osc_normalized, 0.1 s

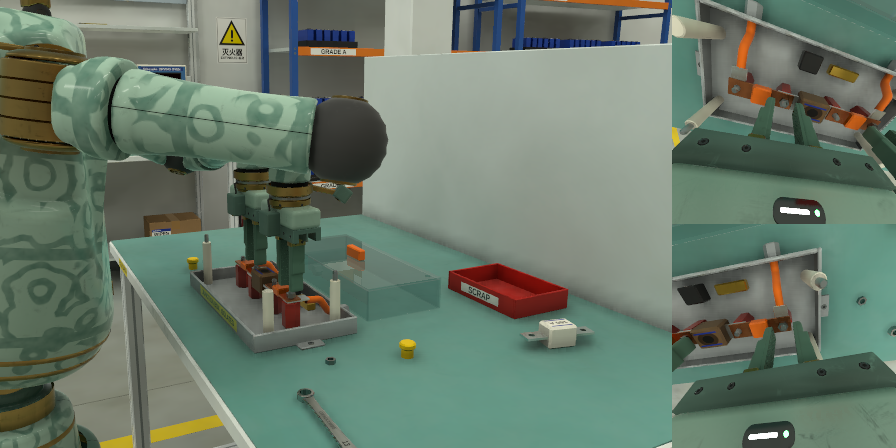R 405 -120 81, 0 0 -100, 6 -100 0, 26. L 407 37 82, 0 0 -100, 7 -100 0, 26. Base. Camera 23 -1006 392, 45 86 -22, 89 -46 0

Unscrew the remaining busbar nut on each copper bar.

[0.004, -0.003, 0.006, 0.001, 0.001, -0.360, 0.53, -0.002, 0.003, 0.004, 0.003, 0.000, -0.357, 0.53, 0.000, 0.000, 0.000]
